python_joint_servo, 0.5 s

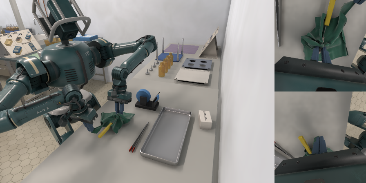R joints 74 55 -72 124 93 -88 -37, 360 -154 927, -4 23 -97, -96 -26 -2, 0. L joints 104 23 -106 111 -83 65 11, 383 7 920, 3 -19 -98, -97 -25 1, 10. Torso joints 354. Base. Camera 933 -485 1440, -57 67 -48, 77 63 -5
right.servo_j([1.289, 0.957, -1.253, 2.169, 1.617, -1.527, -0.651])
right.gripper.move(0.000)
left.servo_j([1.811, 0.401, -1.845, 1.945, -1.446, 1.140, 0.187])
left.gripper.move(0.010)
torso.move(0.354)
base.move(0.000, 0.000, 0.000)

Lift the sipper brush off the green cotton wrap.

right.servo_j([1.298, 0.956, -1.257, 2.170, 1.620, -1.556, -0.643])
left.servo_j([1.812, 0.404, -1.840, 1.948, -1.473, 1.112, 0.213])
left.gripper.move(0.007)
base.move(0.000, -0.001, -0.002)
